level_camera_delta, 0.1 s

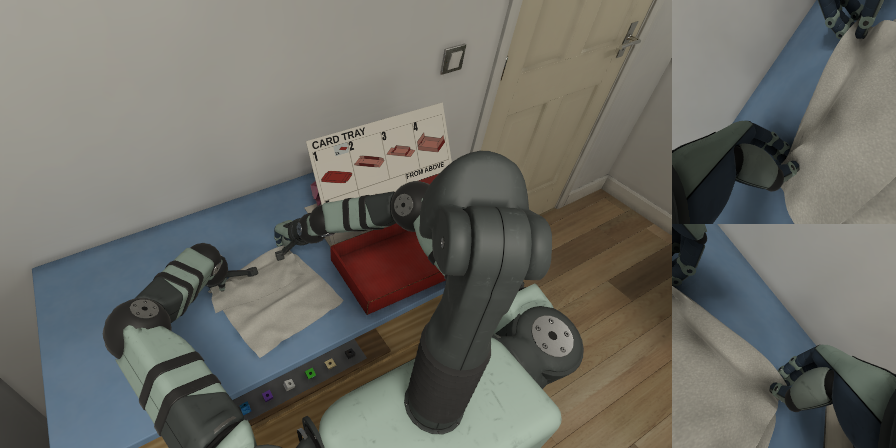R -136 887 790, -11 99 5, -56 -11 82, 0, tips 14 37 102, 18 48 105, 4 47 105, -11 43 102. L -285 899 676, 1 100 -3, 41 -3 -91, 3, tips 13 -34 102, 17 -49 105, 4 -50 104, -11 -45 103. Base. Camera 911, 0 71 71, 100 0 0

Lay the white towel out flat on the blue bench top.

R500500500t501513494i499489496m500495498r500500500 L499498499499500500497t501490496i500508497m500504499r500500500 B500500500
